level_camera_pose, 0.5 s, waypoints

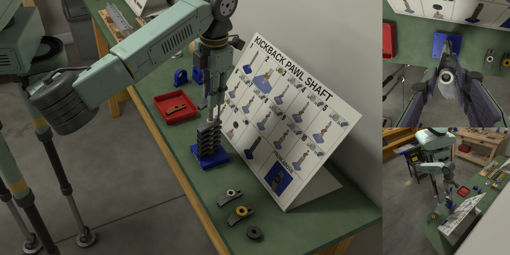R 50 543 722, 0 100 0, 54 0 -84, 27. Base. Camera 761, 0 67 74, 100 0 0
R512636430500600500554500416027 B500500500

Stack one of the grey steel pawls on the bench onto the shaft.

R512648430500600500554500416025
